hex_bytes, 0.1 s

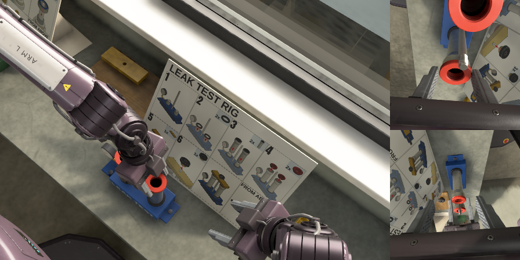R 130 703 155, -46 81 37, -63 0 -78, 64. L -15 799 263, 27 95 -17, 54 0 84, 52. Base. Camera 970, 9 89 44, 100 -10 0

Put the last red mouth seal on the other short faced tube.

8008008008008008006B28008008008008008005ED800800800
